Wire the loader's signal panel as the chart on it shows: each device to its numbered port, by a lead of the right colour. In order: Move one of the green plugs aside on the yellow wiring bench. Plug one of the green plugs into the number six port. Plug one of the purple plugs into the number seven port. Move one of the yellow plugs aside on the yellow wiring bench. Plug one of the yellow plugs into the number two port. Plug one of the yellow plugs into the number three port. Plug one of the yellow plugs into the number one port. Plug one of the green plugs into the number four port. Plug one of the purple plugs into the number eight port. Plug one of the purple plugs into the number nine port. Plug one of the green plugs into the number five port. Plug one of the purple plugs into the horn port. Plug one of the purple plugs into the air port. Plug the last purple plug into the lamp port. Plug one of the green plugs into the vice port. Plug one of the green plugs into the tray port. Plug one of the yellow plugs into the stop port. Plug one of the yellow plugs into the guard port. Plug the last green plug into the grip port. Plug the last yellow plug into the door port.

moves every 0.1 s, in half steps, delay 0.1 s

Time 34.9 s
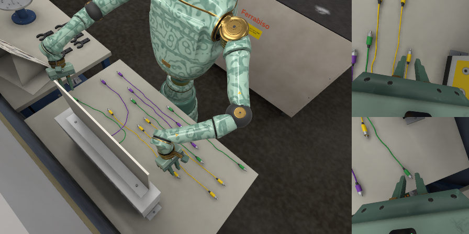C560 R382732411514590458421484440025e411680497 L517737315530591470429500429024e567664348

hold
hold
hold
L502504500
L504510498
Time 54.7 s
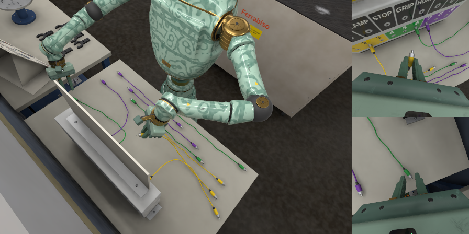C560 R382732411514589458421484440025e411680497 L482702340459590489473500596012e577647345

L508566430498442498500e476520500
L504566438498448500500e472524500
L500568450498462500500
L496566462498474500500
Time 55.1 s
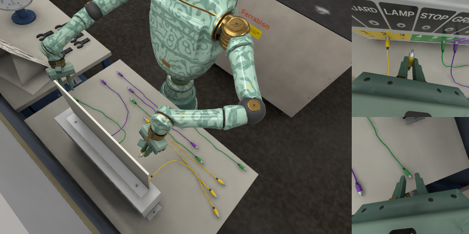C560 R383732411514590458421484440025e411680497 L483715325468591473436500577012e572651345

L494560478
L494550490
L496532496
L498516500
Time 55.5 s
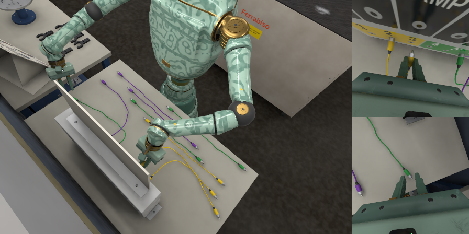C560 R382732411514590458421484440025e411680497 L482728319471591469427500569012e567657346

L500506500
hold
hold
hold
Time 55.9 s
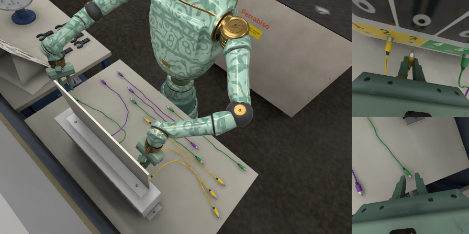C560 R382732411514589458421484440025e411680497 L482730319471591469427500569012e566658346

L500498496500498500500
L500498490
L496498486
L494498484500498500500
L492498486
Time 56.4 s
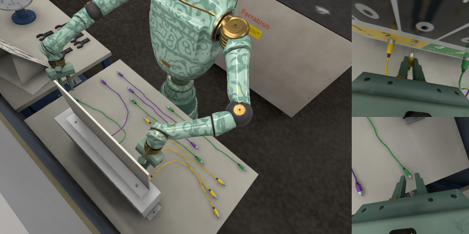C560 R382732411514589458421484440025e411680497 L481730317471591469427500568012e565658346

L492500488
L488500486
L482498482
L482498482
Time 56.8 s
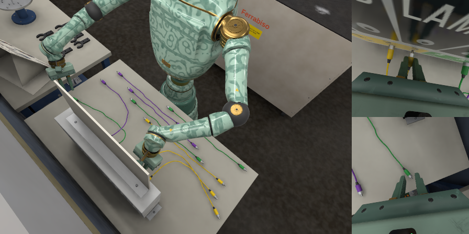C560 R383731411514589458421484440025e411680497 L479730314472591469426500567012e562659346

L484498482
L488498488
L490498488
L496498496
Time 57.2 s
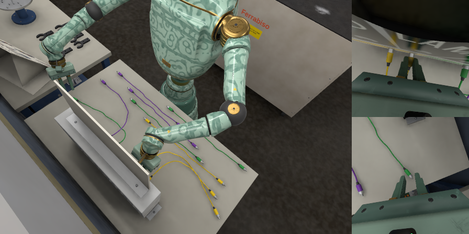C560 R383731411514589458421484440025e411680497 L478730313473591470426500568012e560659346

L502498502
L502498504
hold
hold
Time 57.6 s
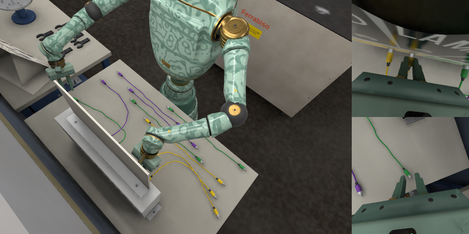C560 R382732411514590458421484440025e411680497 L478730313472591469426500567012e561659346

L500498504500500500512
hold
L502498502
hold
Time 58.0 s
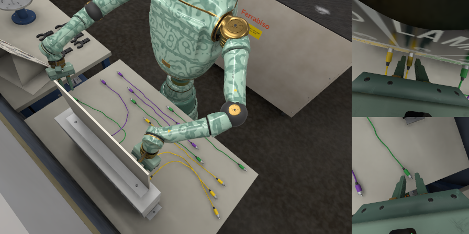C560 R382732411514589458421484440025e411680497 L478730313472591469426500567024e561659346

L502494502
L504484504
L512472512
L520462522
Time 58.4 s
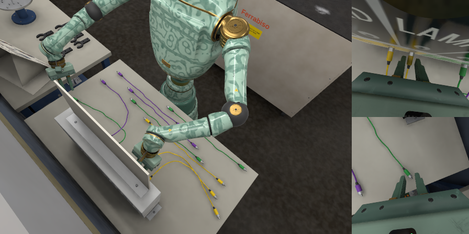C560 R382732411514589458421484440025e411680497 L479729313472591469426500567024e562658346

L538466530500496500500e544476496
L558480534502488500500e554478498
L580492528502474500500
L600500514500460500500
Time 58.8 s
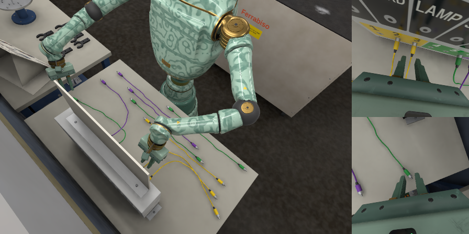C560 R382732411514589458421484440025e411680497 L487722319473591468423500564024e572654345

L608502500500448500500
L608502488500442498500
L608502482500440498500
L604502480500442498500
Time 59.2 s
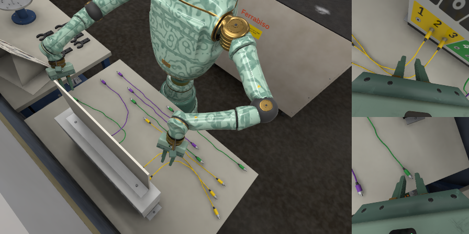C560 R383732411514589458421484440025e411680497 L509722320486590460406500533024e586652348

L604502480500440500500
L604502480500440500500
L606502480500440498500
L606502480500440498500
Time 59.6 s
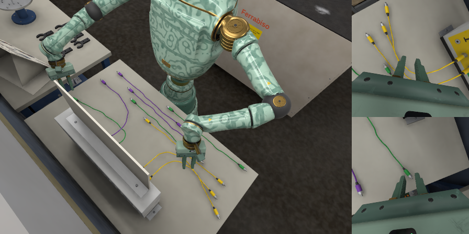C560 R382732411514589458421484440025e411680497 L532723315504591458401499489024e597649351

L602510478500442500500
L602522480500442500500
L596536482500446498500
L582548484500454498500
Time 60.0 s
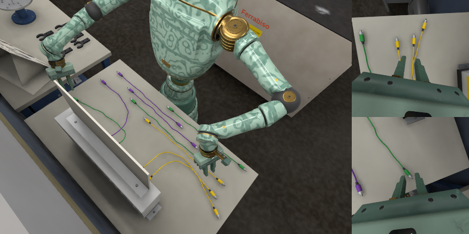C560 R382732411514589458421484440025e411680497 L554725311522591464415499447024e605647355

L558550490500468498500
L530544496500484500500e488506494
L510528500
L502514500498498500500
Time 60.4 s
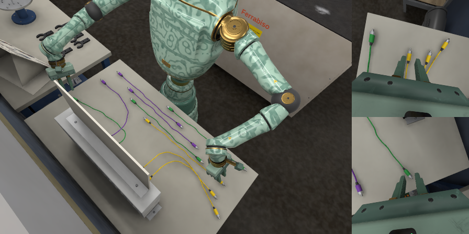C560 R382732411514590458421484440025e411680497 L567736308531591471431500427024e605649355

hold
hold
hold
L502504500
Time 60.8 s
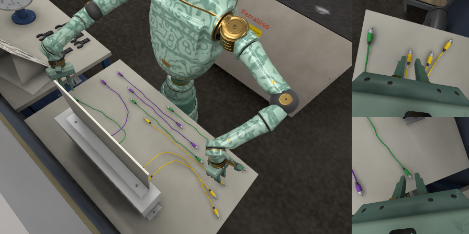C560 R382732411514589458421484440025e411680497 L568738308531591471432500426024e604649355

L504510498
L508520496500498500500
L508528494500496500500
L506532494500496500500
